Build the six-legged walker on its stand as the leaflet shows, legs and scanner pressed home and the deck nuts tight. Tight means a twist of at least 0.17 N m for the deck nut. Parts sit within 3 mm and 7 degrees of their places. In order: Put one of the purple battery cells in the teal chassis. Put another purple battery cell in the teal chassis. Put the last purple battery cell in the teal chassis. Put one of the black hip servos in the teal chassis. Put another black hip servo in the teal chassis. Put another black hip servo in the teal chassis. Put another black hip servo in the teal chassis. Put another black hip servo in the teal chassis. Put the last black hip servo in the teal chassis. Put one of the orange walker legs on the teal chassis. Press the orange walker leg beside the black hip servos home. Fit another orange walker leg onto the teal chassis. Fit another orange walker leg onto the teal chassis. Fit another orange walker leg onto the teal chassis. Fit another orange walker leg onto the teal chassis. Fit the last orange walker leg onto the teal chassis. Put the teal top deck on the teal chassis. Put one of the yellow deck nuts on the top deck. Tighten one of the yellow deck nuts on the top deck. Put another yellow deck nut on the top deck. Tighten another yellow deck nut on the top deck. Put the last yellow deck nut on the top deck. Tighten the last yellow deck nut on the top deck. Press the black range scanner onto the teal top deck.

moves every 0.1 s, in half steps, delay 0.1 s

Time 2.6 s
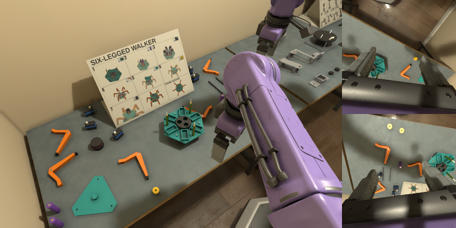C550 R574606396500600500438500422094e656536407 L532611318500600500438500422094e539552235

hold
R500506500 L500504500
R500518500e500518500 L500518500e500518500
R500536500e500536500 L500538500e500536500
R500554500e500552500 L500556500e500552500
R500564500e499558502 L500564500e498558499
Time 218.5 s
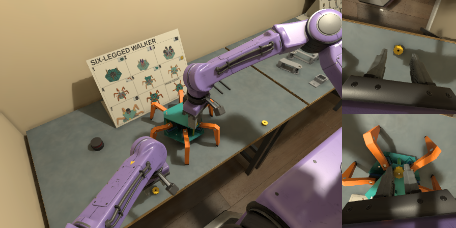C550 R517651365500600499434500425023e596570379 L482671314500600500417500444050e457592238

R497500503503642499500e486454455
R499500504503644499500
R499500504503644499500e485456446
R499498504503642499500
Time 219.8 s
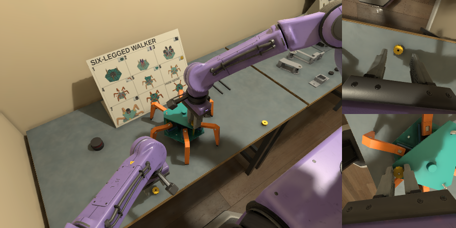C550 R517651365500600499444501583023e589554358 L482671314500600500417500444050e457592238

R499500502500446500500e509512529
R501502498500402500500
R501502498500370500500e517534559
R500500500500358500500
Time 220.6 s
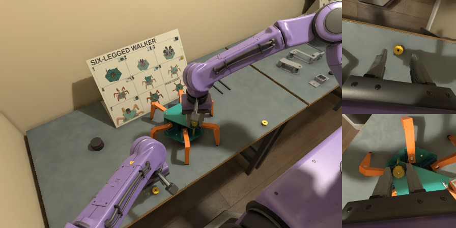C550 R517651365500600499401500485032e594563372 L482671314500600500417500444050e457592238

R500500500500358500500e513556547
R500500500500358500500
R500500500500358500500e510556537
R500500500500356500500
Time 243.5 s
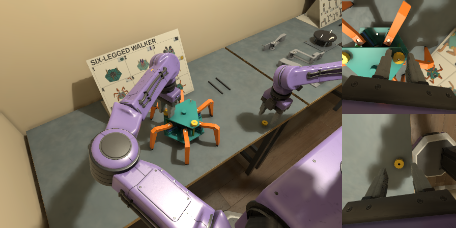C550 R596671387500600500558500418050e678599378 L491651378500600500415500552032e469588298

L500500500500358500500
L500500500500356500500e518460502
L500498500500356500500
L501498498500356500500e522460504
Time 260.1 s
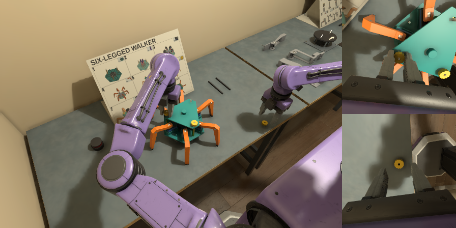C550 R596671387500600500558500418050e678599378 L491651378500600500597500474023e468611299

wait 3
R500522500500510500500 L500500500500500500510
R502544501500520500500 L500496500500500500509
R503556499500520500500 L500470500
R502548501 L500448500
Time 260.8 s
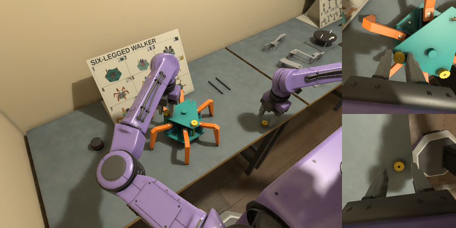C550 R596675387500600500552500415050e677600379 L491650378500600500597500474032e468611299

R502532501 L500448500
R500520500
hold
L500500500
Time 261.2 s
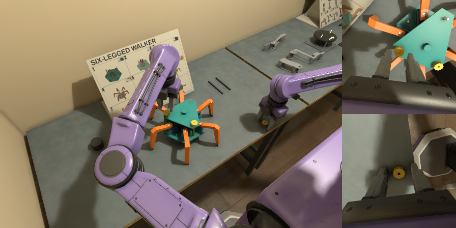C550 R596681387500600500549500413050e676600380 L491643378500600500597500474032e468606299

R500500500
R501498498500500500462
hold
R500500500
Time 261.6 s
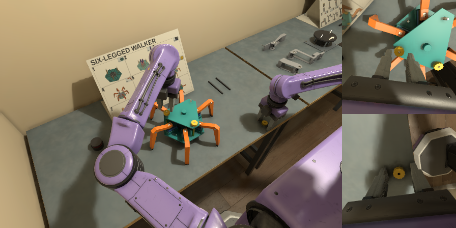C550 R596681387500600500549500413032e676600380 L491643378500600500597500474032e468606299

hold
hold
hold
R485470501500488500500 L479486495500494500540
R467440503500472500500 L452476487500484500540
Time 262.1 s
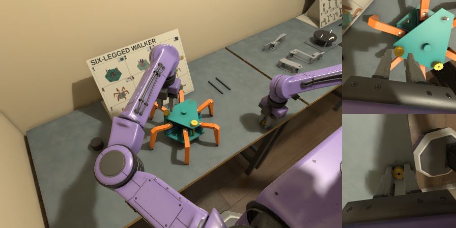C550 R596681387500600500550500413023e676600380 L491643378500600500597500474037e468606299

R437420505500444500500 L410490479500466500521e475494463
R413422505500418500500 L379522470500448500500e472516454
R394428505500402500500e400444548 L357550466500436500500
R387434507500396500500e394454543 L351562466500430500500
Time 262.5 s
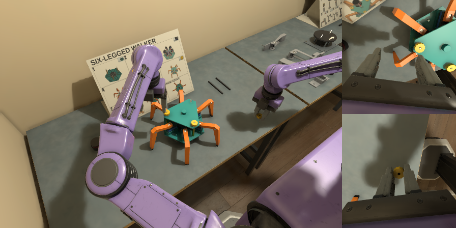C550 R585668388500600500577500436023e668593385 L476643374500600500600500496074e465605294

R387440507500396500500 L351564464500428500500
R387440509499396502500 L355562466500428500500
R387440509499396502500 L354564463500428500500
R385440508499396502500e397488517 L355566466499430502500e500518489
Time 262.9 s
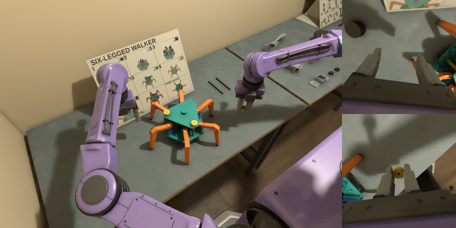C550 R566658390501600500600500494023e650585391 L450654368501600500593499538074e461610287

R385442508499396502500e398496513 L361562468501434503500e502518501
R385442508499396502500e397504508 L377556471501440503500e506516513
R386442511499396502500e396504501 L402542478501452503500
R386442511499396502500e394508494 L429532484499466502500
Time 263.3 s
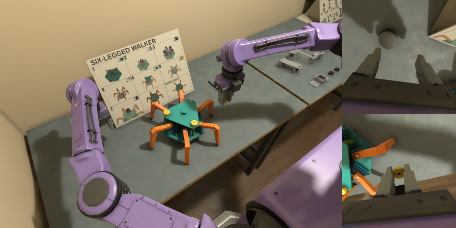C550 R545647391500600500584500554023e631583394 L426665363501600500571499570074e461612286

R384448510501396503500e390514489 L462518493501482503500
R384458510501400503500e388520482 L484508497
R393490509501422503500e397530479
R410524509502448501500e408540478 L500498500500500500500
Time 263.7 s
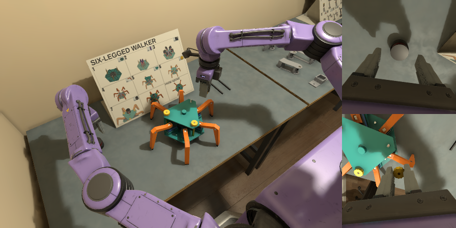C550 R525638392500600499537501593023e612585392 L419668361500600500562500578074e462613289

R442548509502474501500e443540486
R472552507
R494536506
hold
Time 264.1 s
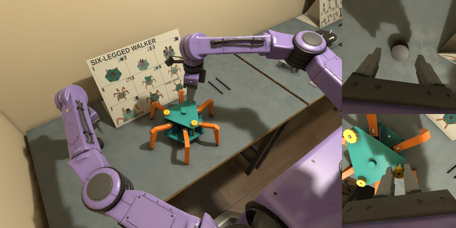C550 R515645393500600499521500598023e599591389 L419668361501600500562499578074e462613289

hold
hold
R499502502500500500500
hold
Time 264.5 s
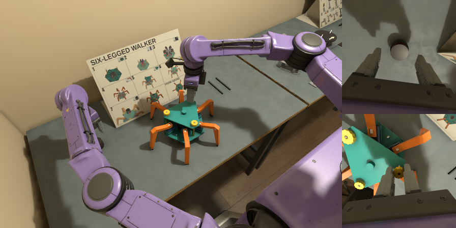C550 R515646393500600500521500598023e599592390 L419668361501600500562500578074e462613289

R502500501
hold
R502500501499500497500
R502502501499500496500
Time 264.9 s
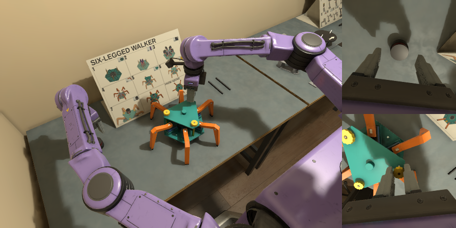C550 R515647394500600500521500598023e599592390 L419668361501600500562500578074e462613289

R500506500
R500510500
R500514500
R500514500
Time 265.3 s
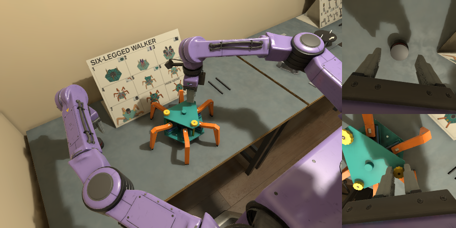C550 R515648394502600499521500598023e598592389 L419668361501600500562500578074e462613289

R500514500
R500514500
R500514500
R502514501
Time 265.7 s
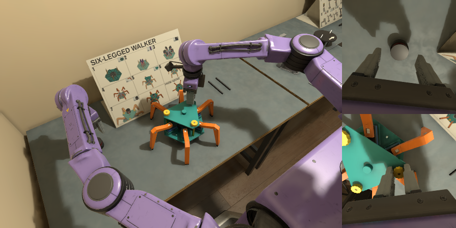C550 R515650394502600500521500598023e598593389 L419668361501600500562500578074e462613289

R502514501 L500500500
R502518501
R502522501
R499502502
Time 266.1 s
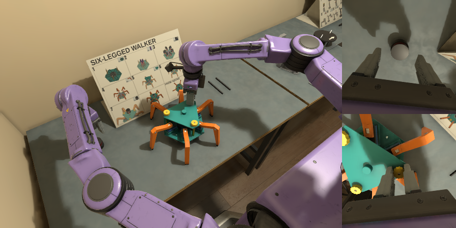C550 R515651393501600500521500598023e598594390 L420668361500600500562499578074e463613289

hold
hold
hold
hold
hold
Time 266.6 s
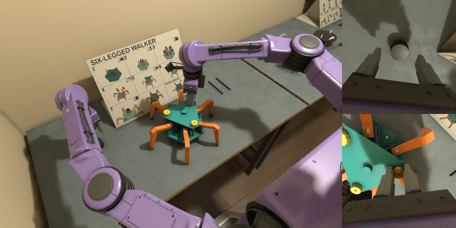C550 R515651393501600500521500598023e598594389 L419668361501600500562500578074e463613289

R502502501500548500500
R502502501501596498500e500472494
R502502501501632498500
R502502501503640499500e495464490
